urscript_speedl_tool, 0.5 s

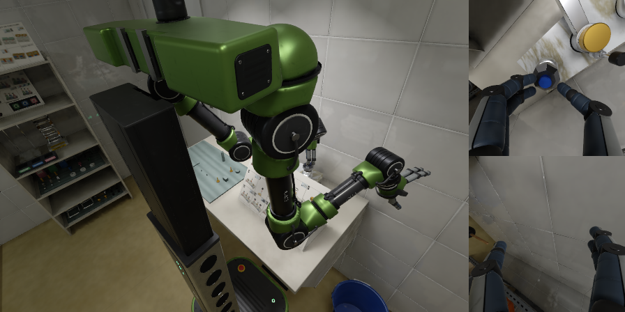R 538 645 542, 82 50 26, 44 -86 28, 126, tips 0 -75 146, 12 74 147, -12 74 147. L 293 772 897, 0 100 -5, 7 5 100, 32, tips 0 25 145, 12 -25 146, -12 -24 146. Base. Camera 939, -7 61 79, 99 12 0

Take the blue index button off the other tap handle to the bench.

speedl(in_tool([0.000, 0.000, 0.000, 0.00, 0.00, 0.00]), a=5) # right
rq_move(0) # right
set_thumb([0.000, 0.000, 0.000]) # right
set_index([0.000, 0.000, 0.000]) # right
set_middle([0.000, 0.000, 0.000]) # right
speedl(in_tool([0.000, -0.003, 0.005, 0.01, 0.01, 0.00]), a=5) # left
rq_move(188) # left
set_thumb([0.000, 0.000, 0.000]) # left
set_index([0.000, 0.000, 0.000]) # left
set_middle([0.000, 0.000, 0.000]) # left
set_base([0.000, 0.000, 0.000])
